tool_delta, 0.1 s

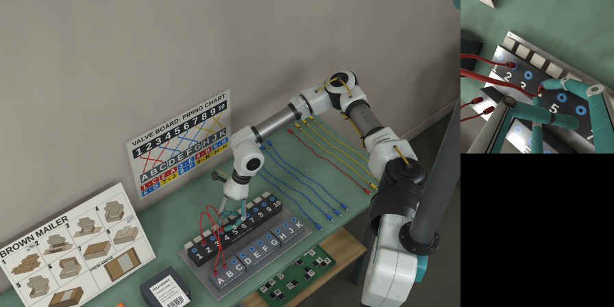R -55 1473 1011, -32 92 -23, 74 39 54, 46, tips 0 53 155, 15 9 200, -15 9 199. Base. Camera 1565, -1 74 67, 100 2 0

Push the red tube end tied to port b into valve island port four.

R500500500500500500493t500500500i493495500m507496500 B500500500
